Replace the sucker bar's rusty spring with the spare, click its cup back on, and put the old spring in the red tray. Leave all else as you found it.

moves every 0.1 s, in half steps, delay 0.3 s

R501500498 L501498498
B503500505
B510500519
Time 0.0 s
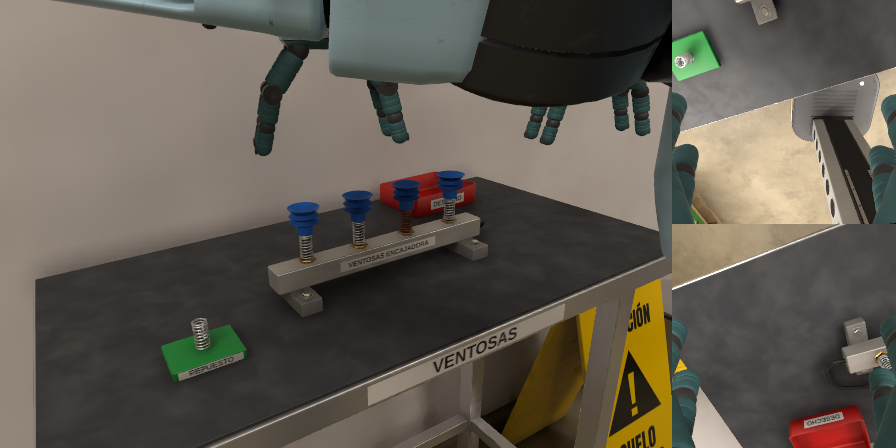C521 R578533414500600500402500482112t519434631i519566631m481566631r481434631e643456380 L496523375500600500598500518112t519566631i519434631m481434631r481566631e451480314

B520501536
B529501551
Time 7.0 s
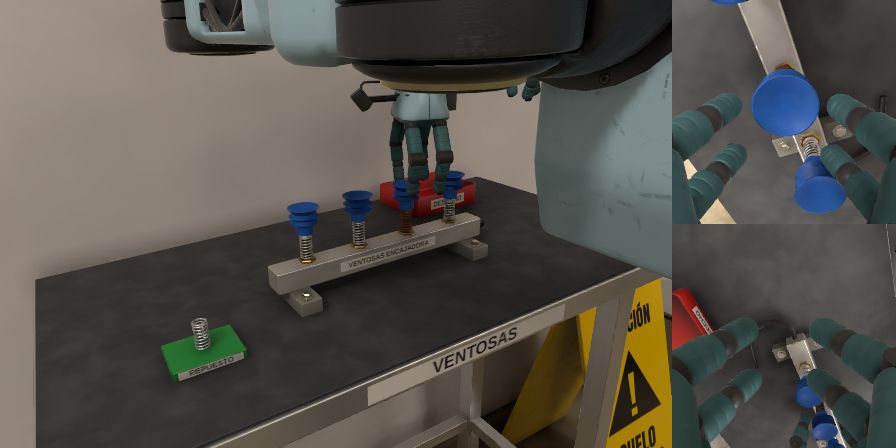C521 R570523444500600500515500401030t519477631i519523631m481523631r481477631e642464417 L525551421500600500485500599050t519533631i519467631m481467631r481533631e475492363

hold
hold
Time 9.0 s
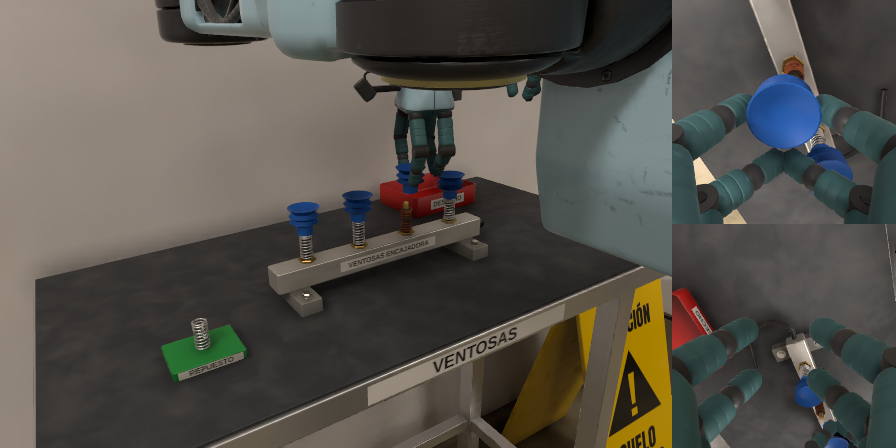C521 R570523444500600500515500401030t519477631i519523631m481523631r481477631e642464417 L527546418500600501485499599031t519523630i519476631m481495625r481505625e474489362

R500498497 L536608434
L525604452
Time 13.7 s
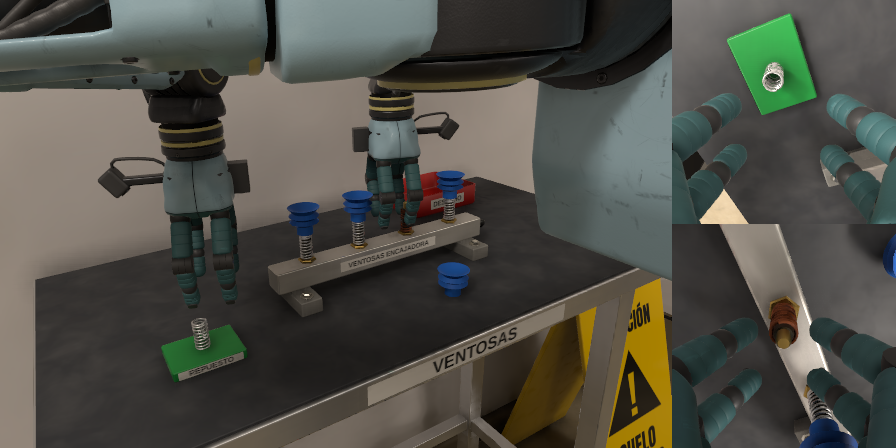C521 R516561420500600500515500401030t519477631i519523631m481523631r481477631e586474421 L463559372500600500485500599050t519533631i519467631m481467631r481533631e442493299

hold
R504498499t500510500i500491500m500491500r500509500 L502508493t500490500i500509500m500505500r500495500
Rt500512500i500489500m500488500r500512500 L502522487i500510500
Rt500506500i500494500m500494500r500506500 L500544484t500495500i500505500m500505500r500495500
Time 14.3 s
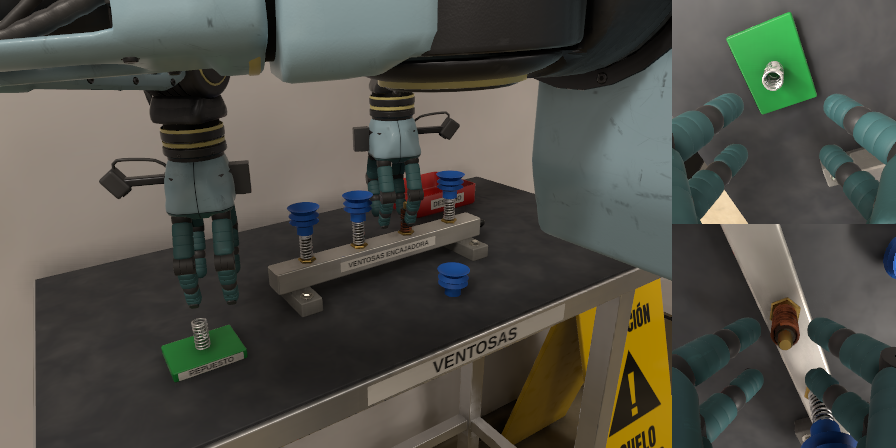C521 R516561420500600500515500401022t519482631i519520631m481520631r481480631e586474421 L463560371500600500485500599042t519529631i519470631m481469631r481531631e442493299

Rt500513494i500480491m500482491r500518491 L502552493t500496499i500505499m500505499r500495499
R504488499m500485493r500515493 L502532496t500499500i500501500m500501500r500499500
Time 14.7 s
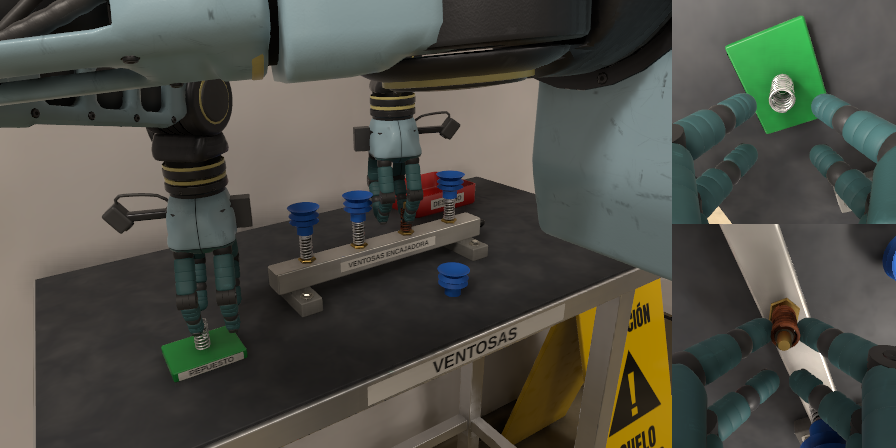C521 R516561420500600500515500401011t519487630i519514631m481508628r481492628e586474421 L463569369500600500485500599031t519524631i519476631m481475631r481525631e442495298

R503432500
R503416500
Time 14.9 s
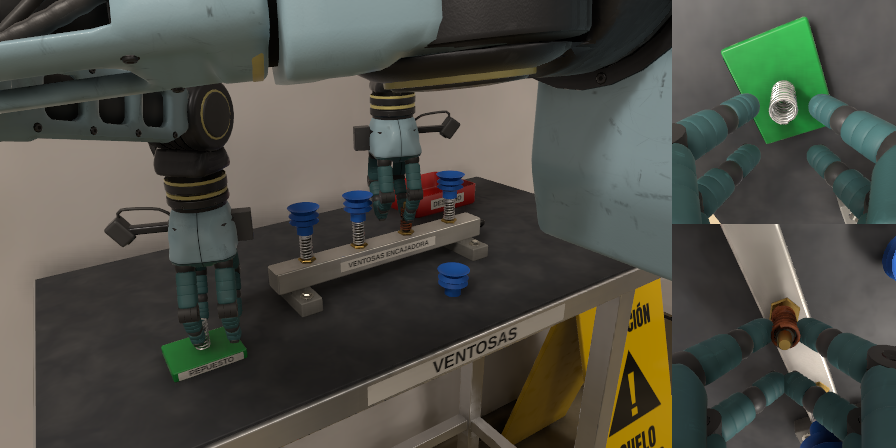C521 R516560420500600500515500401010t519487630i519514631m481506627r481494627e586474421 L463571369500600500485500599029t519522631i519478631m481476631r481524631e442496298

R502408499
R503418497
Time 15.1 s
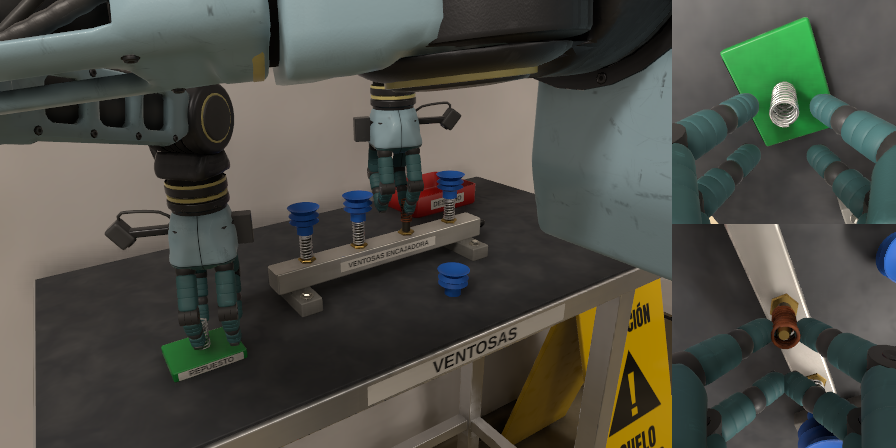C521 R516556420500600500515500401010t519488630i519514631m481506627r481494627e587472421 L463572369500600500485500599030t519523631i519477631m481477631r481523631e442497298

R503438497
R504464499
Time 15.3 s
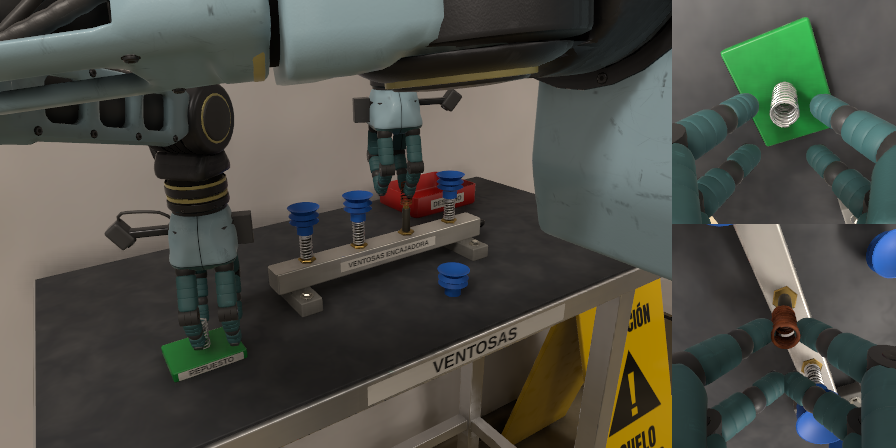C521 R516549420500600500515500401010t519488630i519514631m481506627r481494627e588469420 L463572369500600500485500599030t519523631i519477631m481477631r481523631e442497298

hold
hold
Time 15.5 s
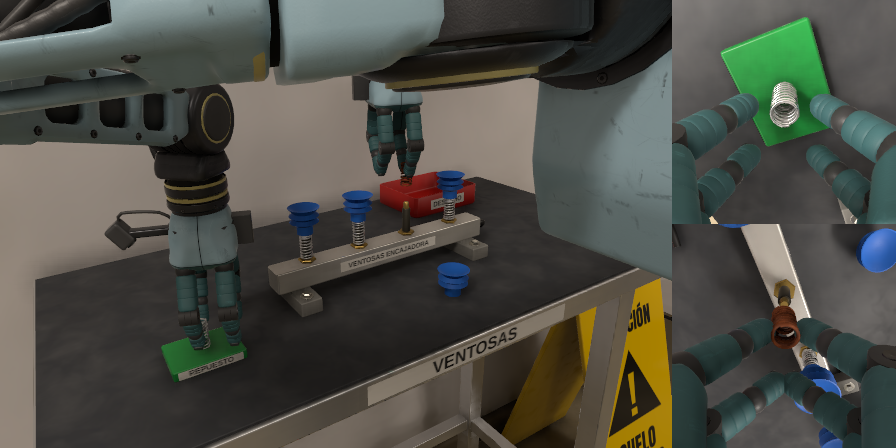C521 R516543420500600500515500401010t519488630i519514631m481506627r481494627e590466420 L463572369500600500485500599030t519523631i519477631m481477631r481523631e442497298

R502496499
hold
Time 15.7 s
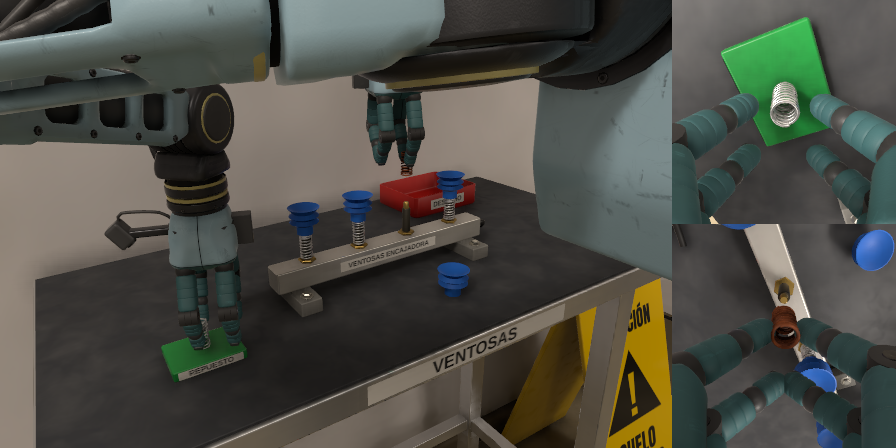C521 R516540420500600500515500401010t519488630i519514631m481506627r481494627e590465419 L463572369500600500485500599030t519523631i519477631m481477631r481523631e442497298

hold
R508500512501500502500 Lt500494500i500506500m500506500r500494500
R514502531504500502500 Lt500496500i500502500m500503500r500497500
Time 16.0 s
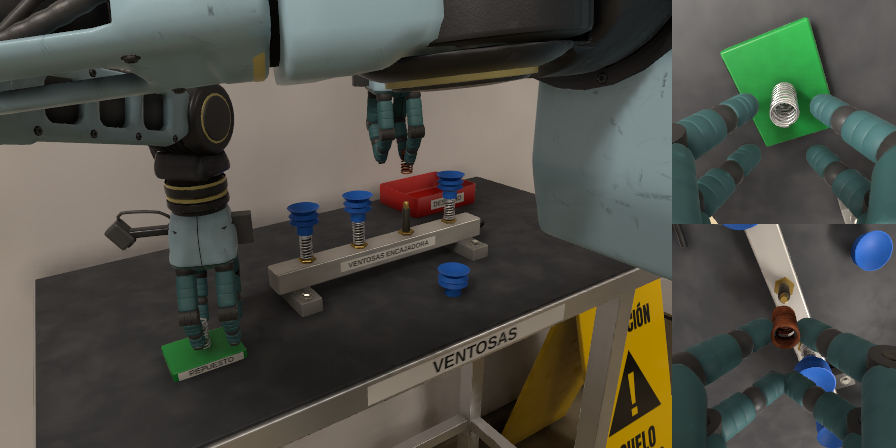C521 R516539420500600500515500401010t519488630i519514631m481506627r481494627e591465419 L463572369500600500485500599030t519523631i519477631m481477631r481523631e442497298

R523504560507500505500 Lt500494498i500509497m500509497r500491497
R531506587511500506500 Lt500495500i500505500m500505500r500495500
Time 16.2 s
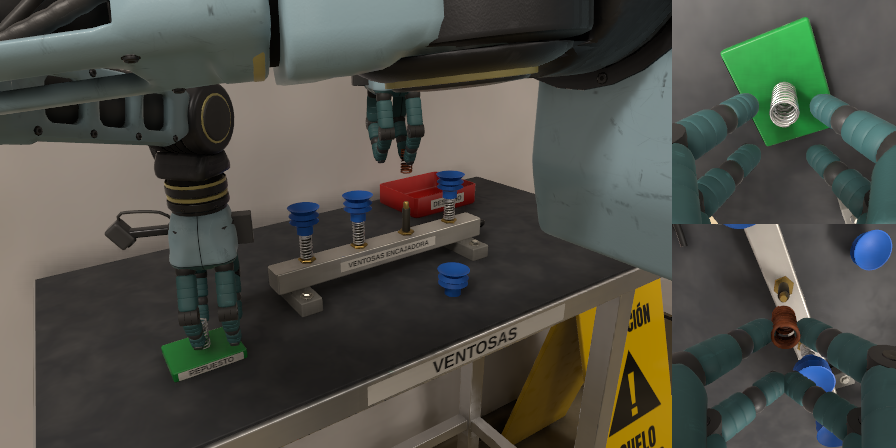C521 R516539420500600500515500401010t519488630i519514631m481506627r481494627e590465419 L463572369500600500485500599030t519523631i519477631m481477631r481523631e442497298

R539506609512500508500e539506514
R543508622515500508500 L503496500t500497501i500502501m500502501r500498501
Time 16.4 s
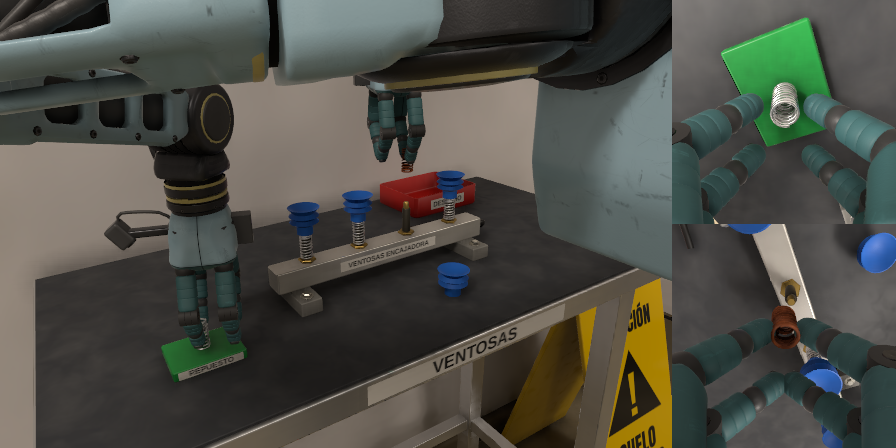C521 R517540423500600501515501401010t519488630i519514631m481506627r481494627e591465420 L463572369500600500485500599023t519519631i519480631m481480631r481520631e442497298

R544508626516500510500 L503484500t500496500i500503500m500504500r500496500
R545508628516500510500 L506466500t500498499i500502499m500502499r500498499
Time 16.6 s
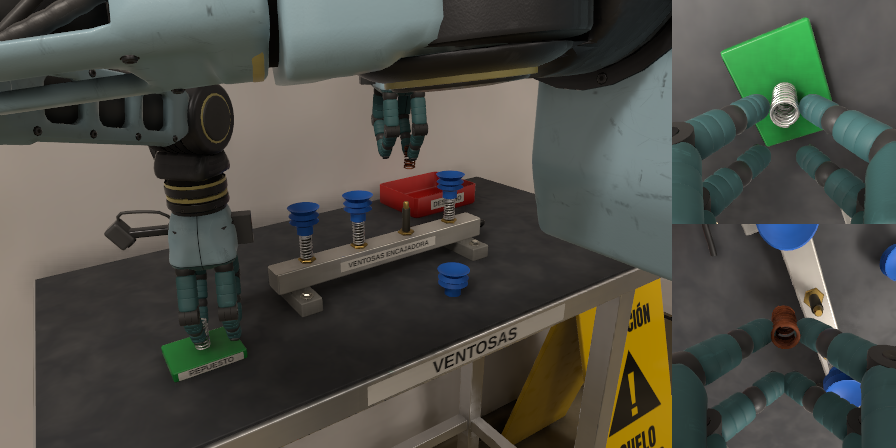C521 R519540430498600504515504401010t519488630i519514631m481506627r481494627e594465421 L463572369500600500485500599016t519516631i519484630m481484630r481516630e442497298

R545508628516500510500 L521440506t500494498i500509497m500508497r500492497
R546508629516500510500 L543418513t500490495i500516493m500514493r500486493e496474520
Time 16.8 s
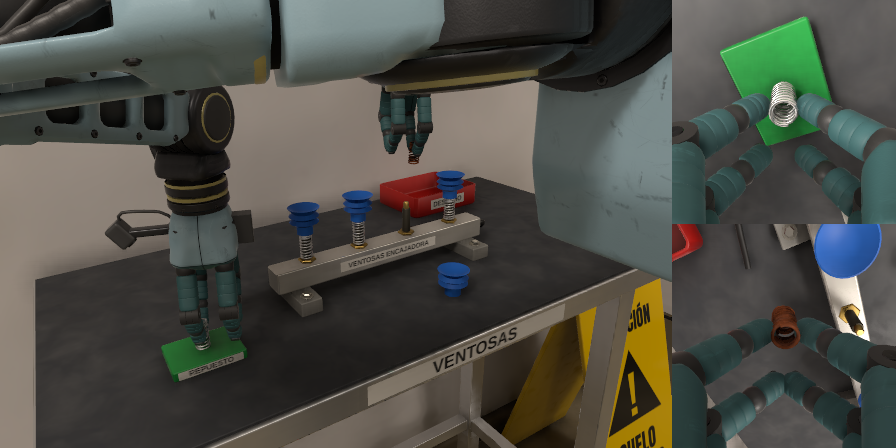C521 R522541440495600508515508401010t519488630i519514631m481506627r481494627e597466422 L463571369500600500485500599014t519515631i519484631m481485631r481515631e442497298

R546508629516500510500 L571410526t500488494i500519491m500516492r500484492
R546508629516500510500 L593416536t500489495m500512495r500488495
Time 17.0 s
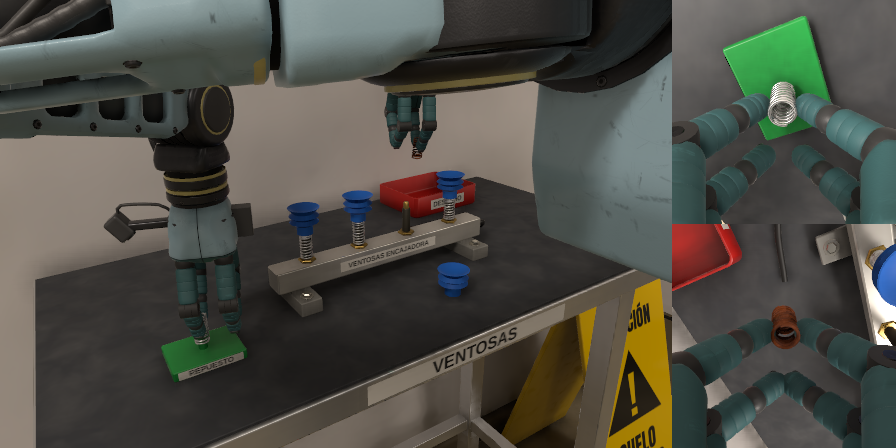C521 R525542450493599512515513402010t519488630i519514631m481506627r481494627e600467423 L463569369499600500485500599013t519514631i519484631m481487630r481513630e442496298

R545508625518500508500 L607430547t500489496i500519492
R543508619517502507500 L617442555
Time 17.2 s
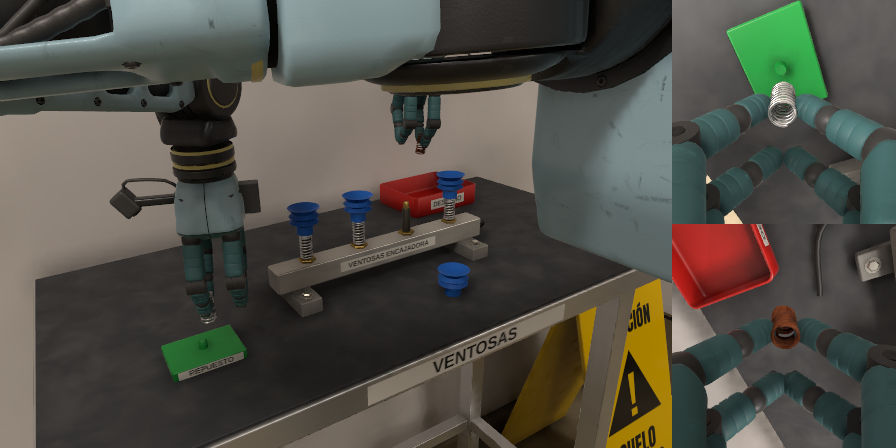C521 R528542461490598515515517402010t519488630i519514631m481506627r481494627e603469424 L466562371499600501485499599011t519513630i519486630m481494628r481506628e442495298

R533506596514502507500 L619452561m500510495r500490495
R526504570510500505500t500511496i500480491 L619458566
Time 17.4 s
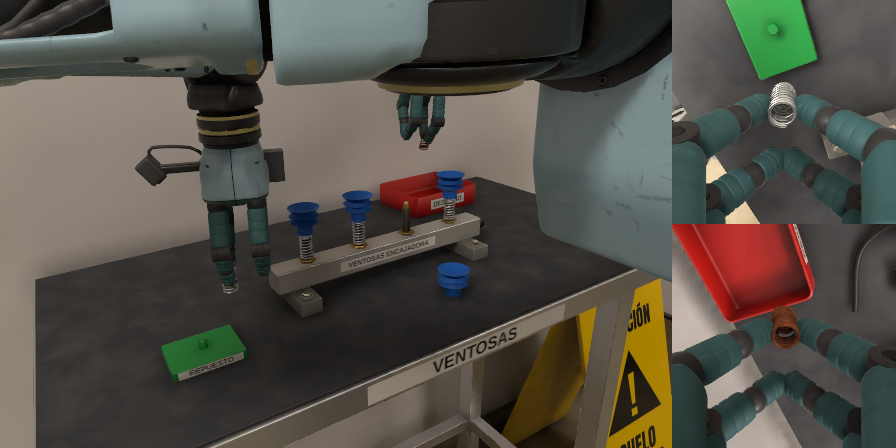C521 R532543471487597519514521403010t519488630i519514631m481506627r481494627e605471426 L474555374499600501485499599010t519512630i519486630m481494627r481506627e442493303

R516500539 L618464572e543482635
R509500519504500502500 L618470577e555480633
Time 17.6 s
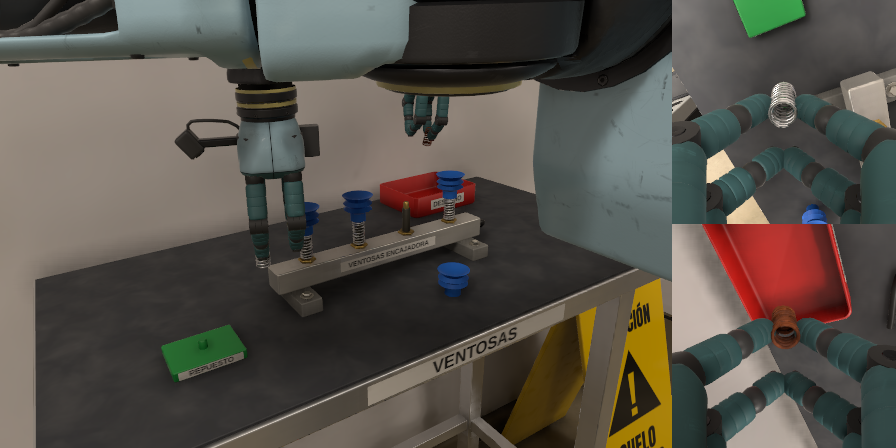C521 R535544481486596523513525404010t519488630i519514631m481506627r481494627e606474426 L483551379499600500485500599011t519513630i519486630m481494628r481506628e442491311

R504498505 L615474583e566480628
L612480586
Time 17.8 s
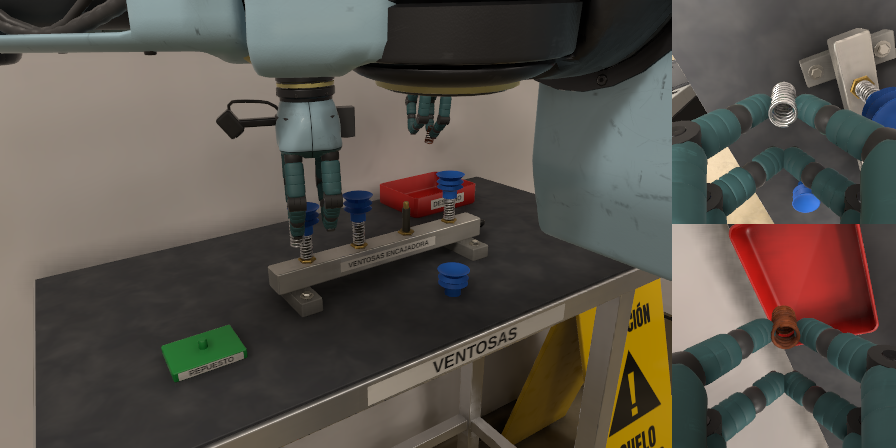C521 R537544486484596525513527405010t519487630i519514631m481506627r481494627e606476427 L492548384499600500485500599010t519513630i519486630m481494628r481506628e444490322

L606484594
L600488599
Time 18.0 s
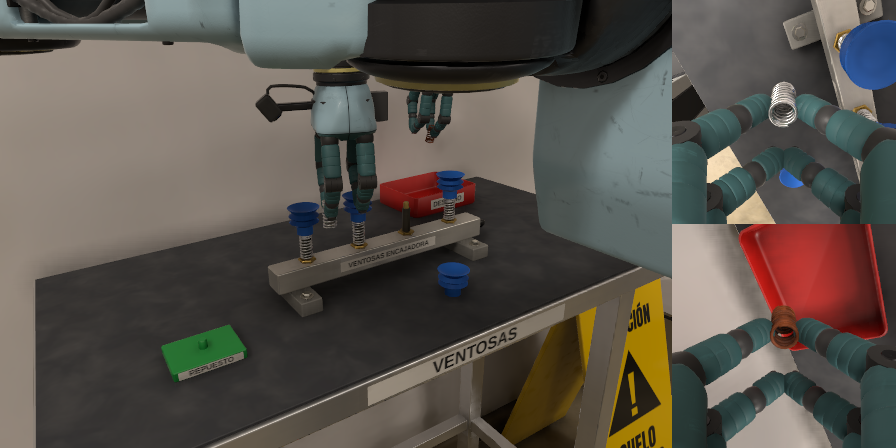C521 R537544488484595526513528405010t519487630i519513630m481506627r481494627e606477427 L501545390499600500485500599010t519513630i519486630m481494628r481506628e448488333

L589496605
L574504606
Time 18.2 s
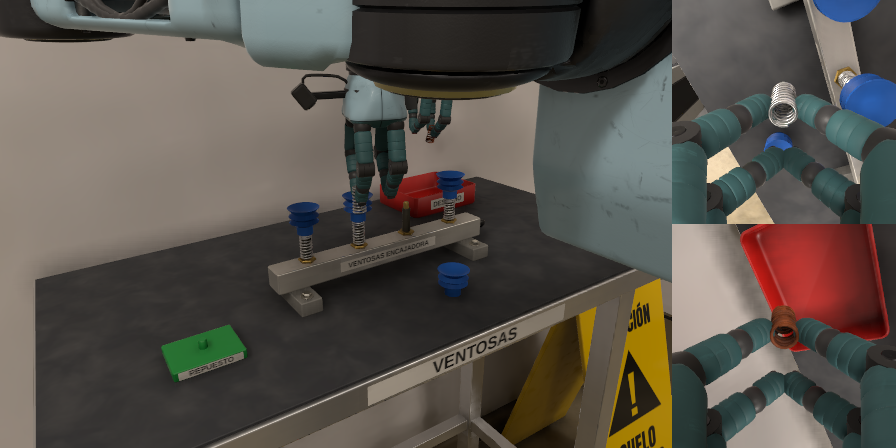C521 R538544488484595526513528405010t519487630i519513630m481506627r481494627e606477427 L510544398499600499485501599010t519513630i519486630m481494628r481506628e454487343

L549510590
L525512568
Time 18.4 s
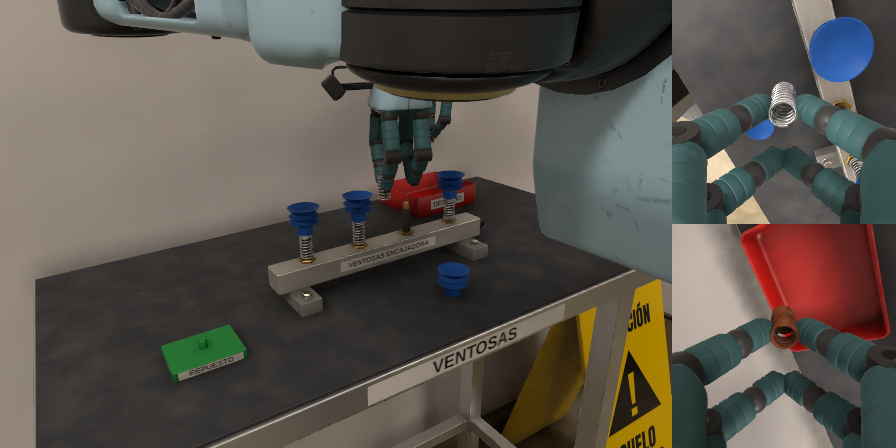C521 R538544488484595526513529405010t519487630i519513630m481506627r481494627e606477427 L518543406499600499485501599010t519513630i519486630m481494628r481506628e461487352

L509510540
L499506520
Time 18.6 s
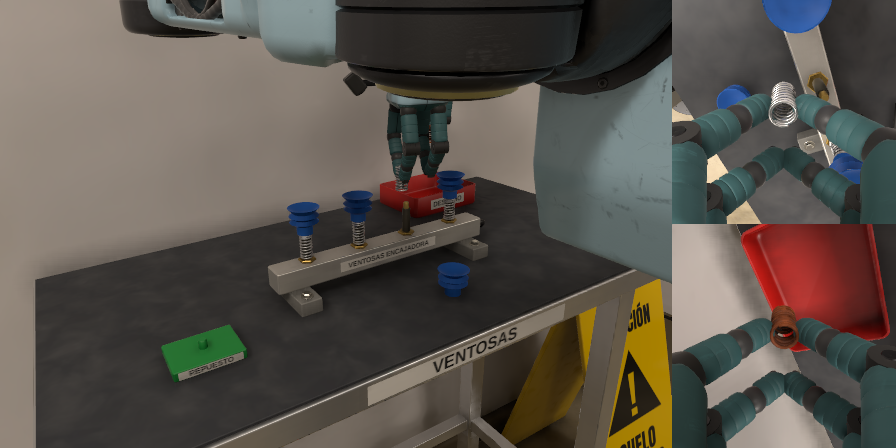C521 R538544488484595526513529405010t519487630i519513630m481506627r481494627e606477427 L524543414499600499485501599010t519513630i519486630m481494628r481506628e469487359

hold
hold
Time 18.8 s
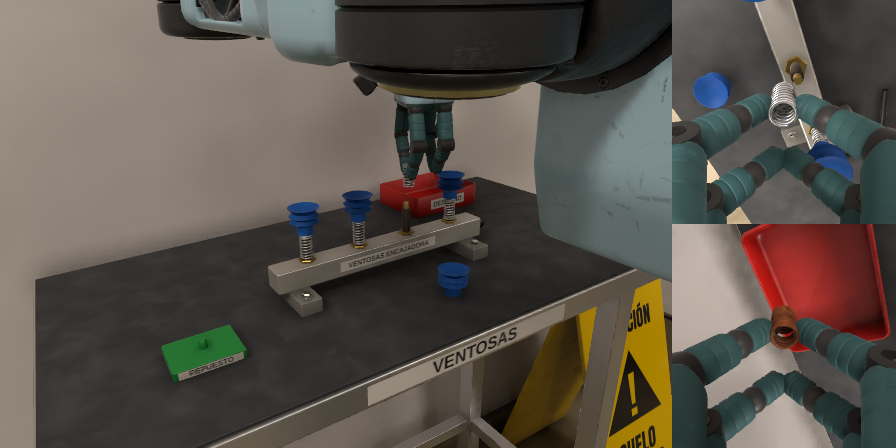C521 R538544488484595526513528405010t519487630i519513630m481506627r481494627e606477427 L526544420499600499485501599010t519513630i519486630m481494628r481506628e474488363

hold
hold
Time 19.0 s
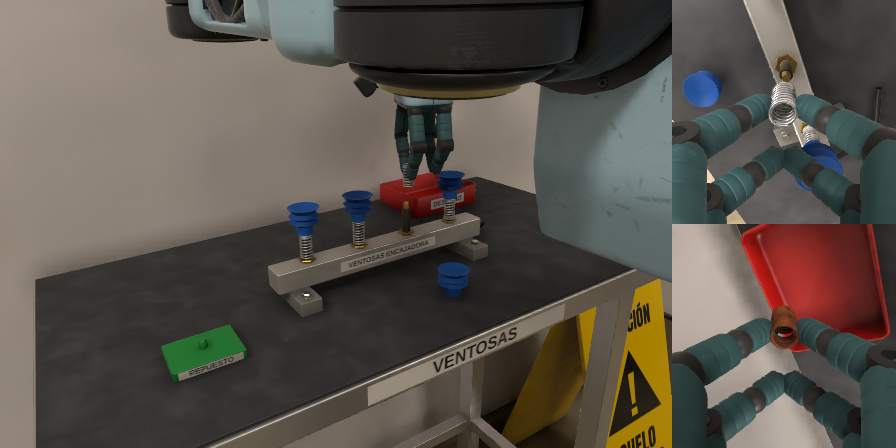C521 R538544488484595526513528405010t519487630i519513630m481506627r481494627e606477427 L526545421500600499485501599010t519513630i519486630m481494628r481506628e476489364

hold
hold
R499498496 L496500495
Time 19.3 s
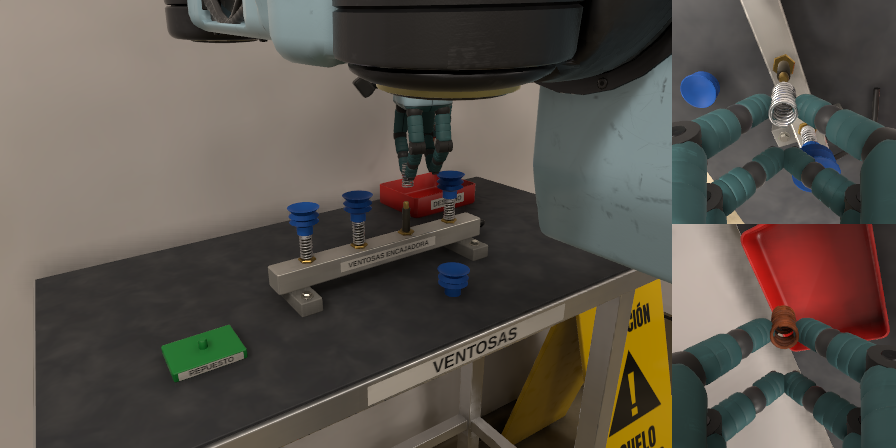C521 R538544488484595526513528405010t519487630i519513630m481506627r481494627e606477427 L526545422500600500485500599010t519513630i519486630m481494628r481506628e476489364

R498498494
L496500495
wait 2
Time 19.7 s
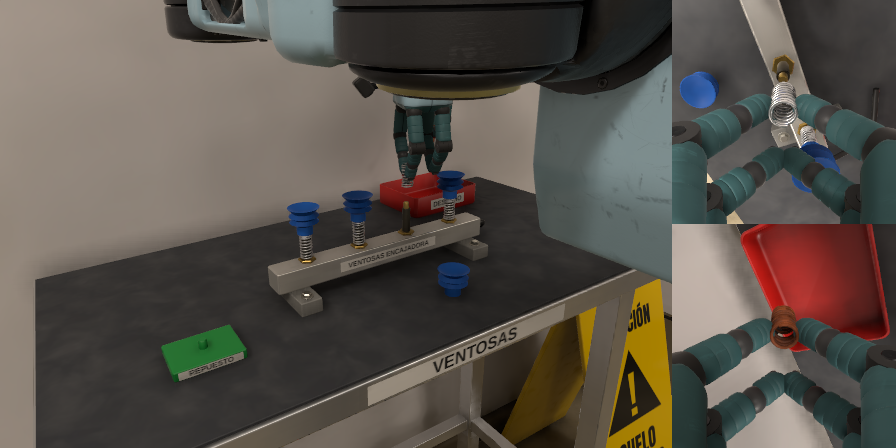C521 R538544488484595526513528405010t519487630i519513630m481506627r481494627e606477427 L526545422500600500485500599010t519513630i519486630m481494628r481506628e476489364

hold
L500510497e500500500
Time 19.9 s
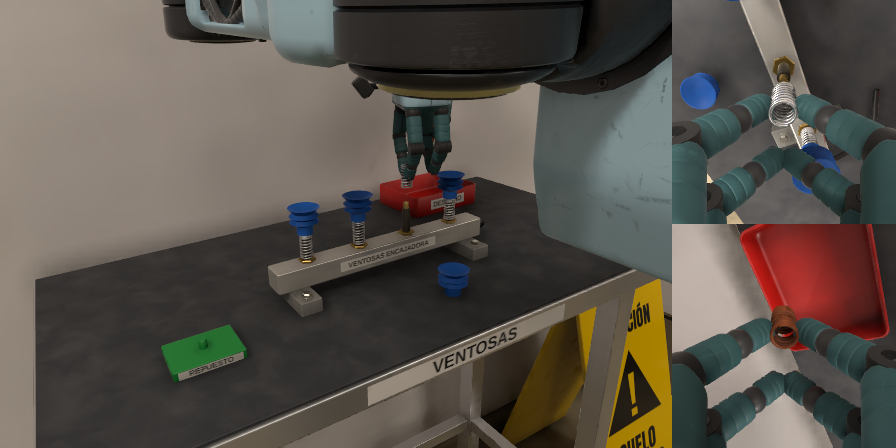C521 R537544488484595526513528405010t519487630i519513630m481506627r481494627e606477427 L525545421500600500485500599010t519513630i519486630m481494628r481506628e475489363

L500520497e500506500
L500528497e500510500
L500532497e500516500
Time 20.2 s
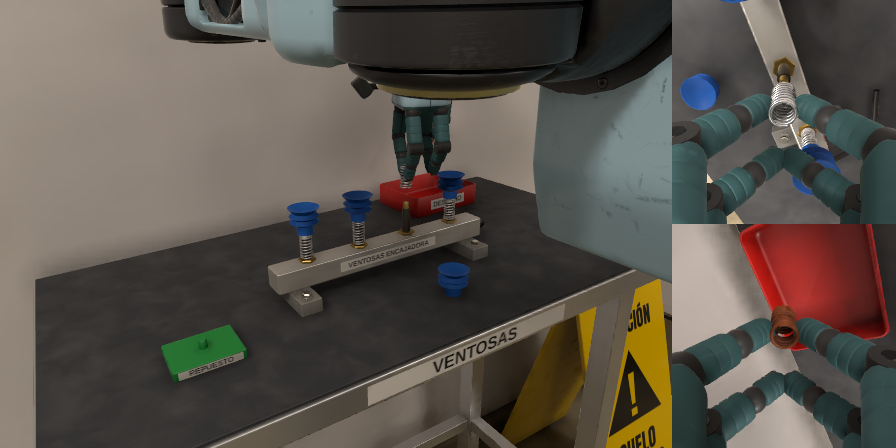C521 R537544488484595526513528405010t519487630i519513630m481506627r481494627e606477427 L525545421500600500485500599010t519513630i519486630m481494628r481506628e475489363

L500530497e501514502
L499528498
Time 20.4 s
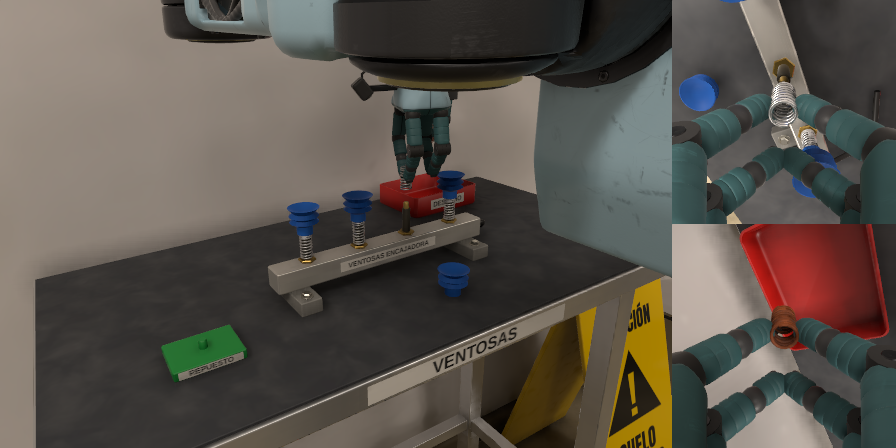C521 R537544488484595526513528405010t519487630i519513630m481506627r481494627e606476427 L525547421499600500485500599010t519513630i519486630m481494628r481506628e475489363

L500524497
L500520497
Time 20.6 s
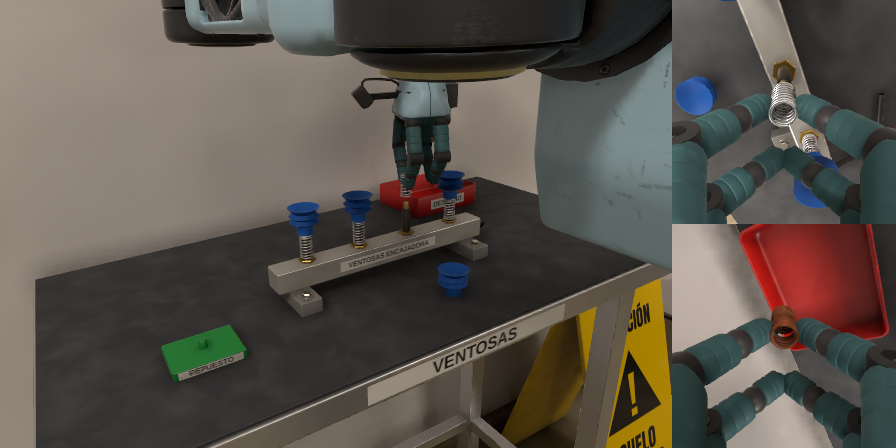C521 R537544488484595526513528405010t519487630i519513630m481506627r481494627e606476427 L525549421500600500485500599010t519513630i519486630m481494628r481506628e475490363

hold
L499506496
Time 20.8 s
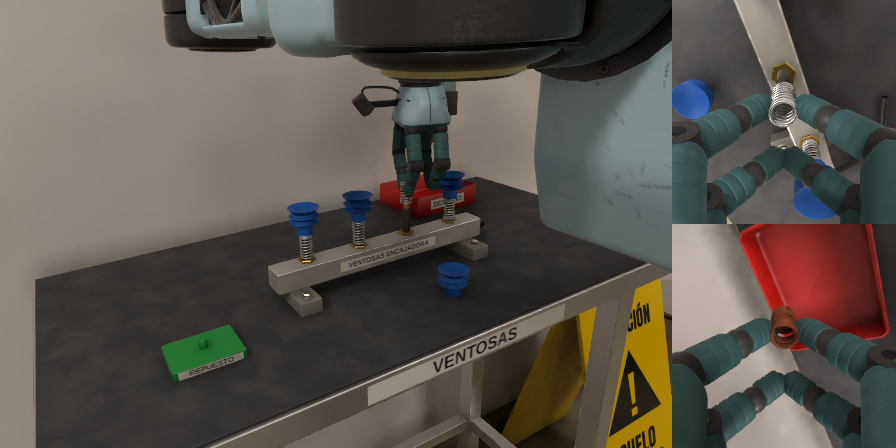C521 R537544488484595526513528405010t519487630i519513630m481506627r481494627e606476427 L525551421500600500485500599010t519513630i519486630m481494628r481506628e475491364

hold
hold
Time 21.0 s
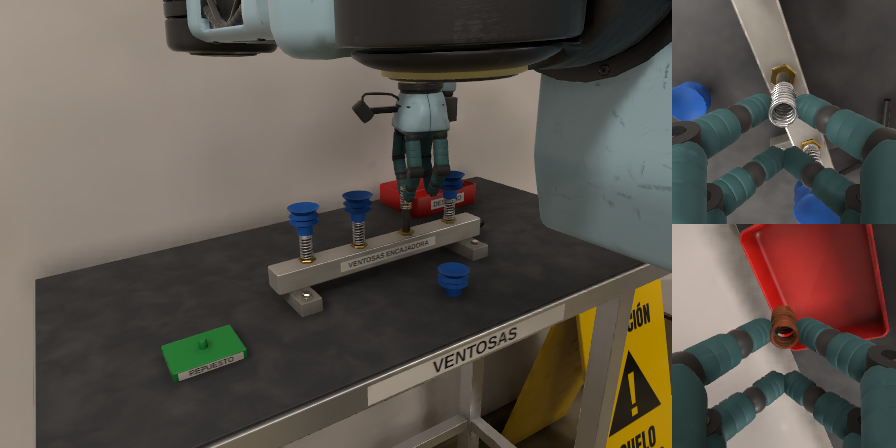C521 R537544488484595526513528405010t519487630i519513630m481506627r481494627e606476427 L525553421500600500485500599010t519513630i519486630m481494628r481506628e475492364

hold
L499508498
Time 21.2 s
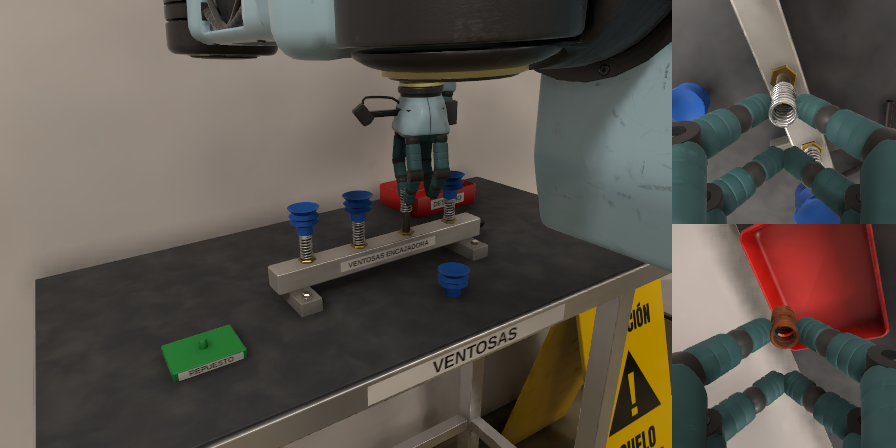C521 R537544488484595526513528405010t519487630i519513630m481506627r481494627e606476427 L525554421500600500485500599010t519513630i519486630m481494628r481506628e475492364

L499516498
L500528497
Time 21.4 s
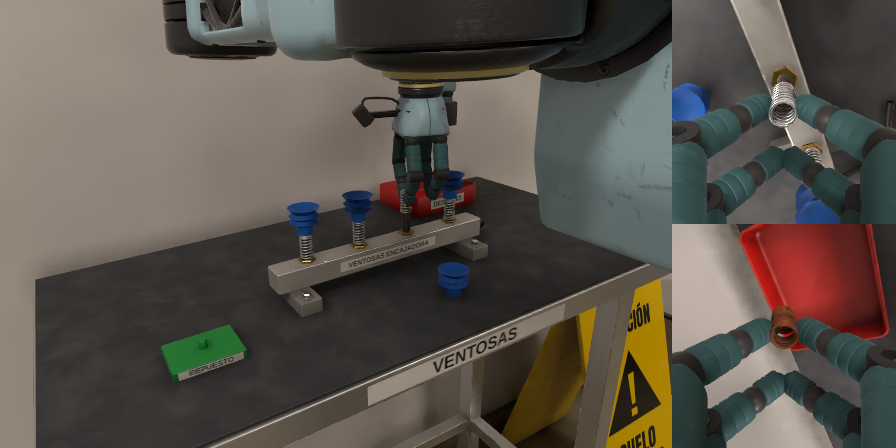C521 R537544488484595526513528405010t519487630i519513630m481506627r481494627e606476427 L525554421500600500485500599010t519513630i519486630m481494628r481506628e475492363

L500534497
L500532497
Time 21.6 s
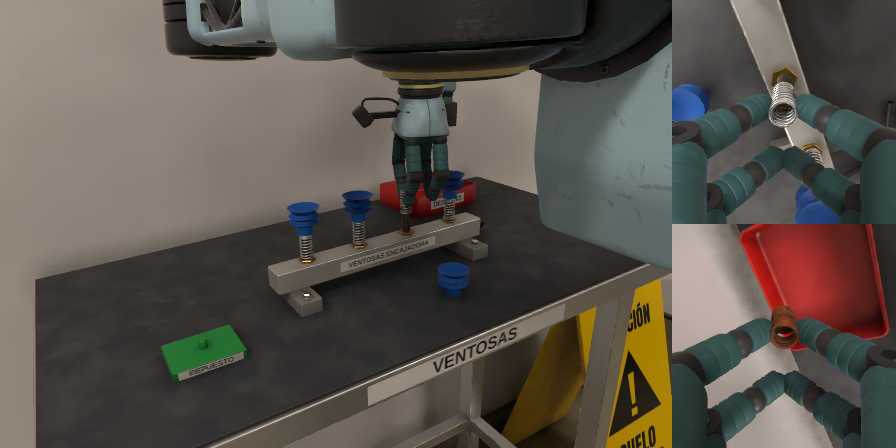C521 R537544488484595526513528405010t519487630i519513630m481506627r481494627e606476427 L525555421500600500485500599010t519513630i519486630m481494628r481506628e475492363

L500526497
hold
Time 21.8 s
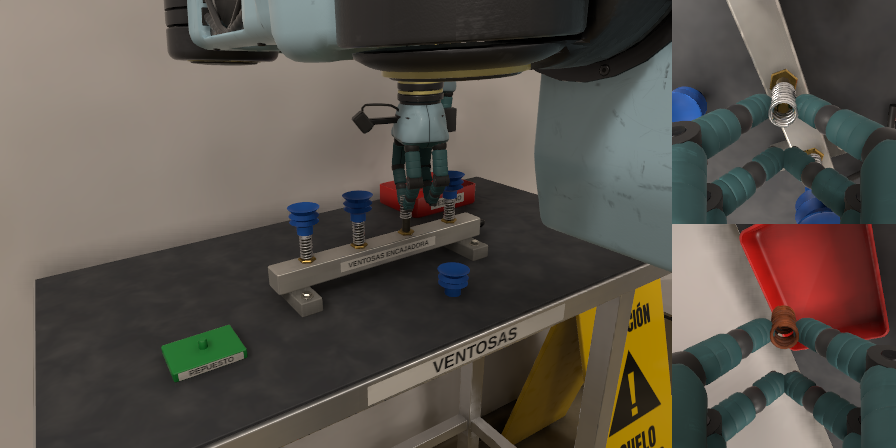C521 R537544488484595526513528405010t519487630i519513630m481506627r481494627e606476427 L525557421500600500485500599010t519513630i519486630m481494628r481506628e475493364

L500508497
hold
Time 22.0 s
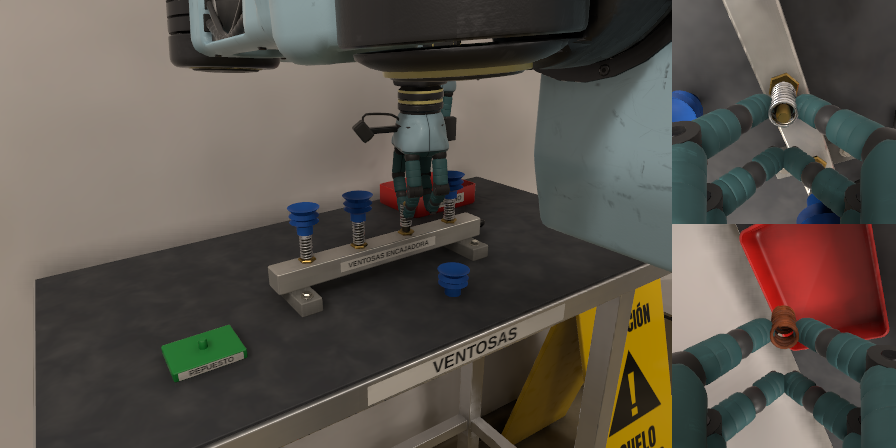C521 R537544488484595526513528405010t519487630i519513630m481506627r481494627e606476427 L525560421500600500485500599010t519513630i519486630m481494628r481506628e476495364

hold
L500498497t500491497i500515494m500508496r500492496
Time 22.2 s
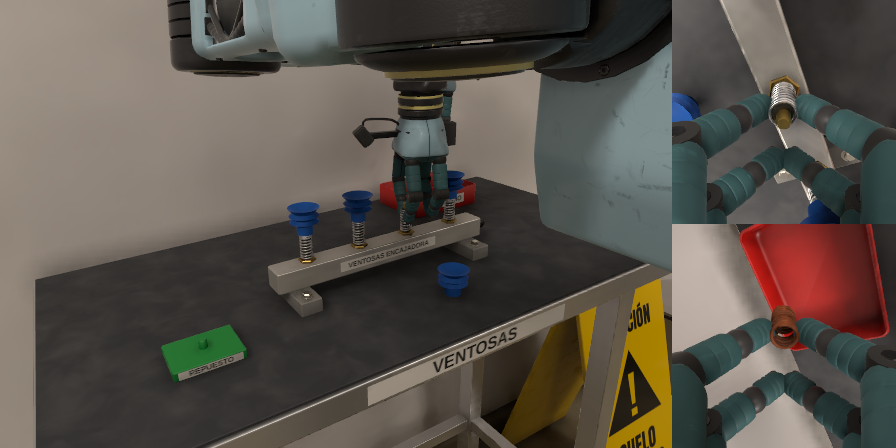C521 R537544488484595526513528405010t519487630i519513630m481506627r481494627e606476427 L525561421500600500485500599010t519513630i519486630m481494628r481506628e476496364

Lt500497499i500505498m500503499r500497499
Lt500501500i500499500m500499500r500501500
L500496497t500503500i500497500m500497500r500503500
L500484497t500505500i500495500m500495500r500505500
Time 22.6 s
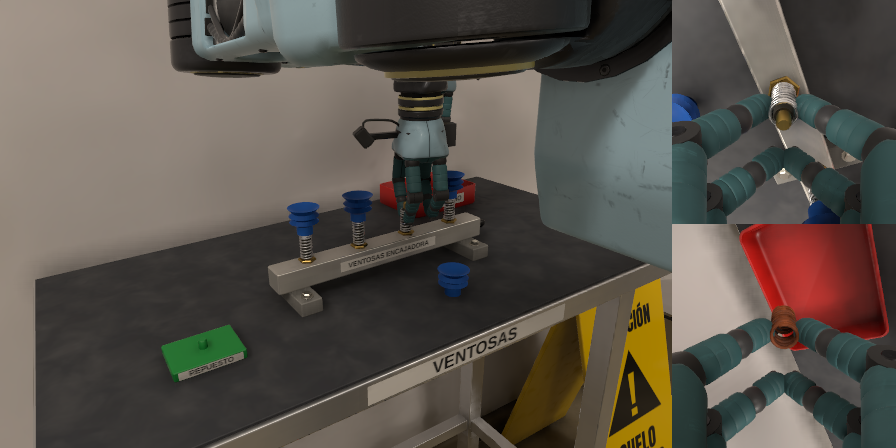C521 R537544488484595526513528405010t519487630i519513630m481506627r481494627e606476427 L525561421499600500485500599011t519513631i519486630m481494628r481506628e476496364

L499466496t500517500i500482500m500481502r500519502
L495434488t500517500m500478502r500522502
Re493504498 L492410473i500487500m500481502r500520502e478454487
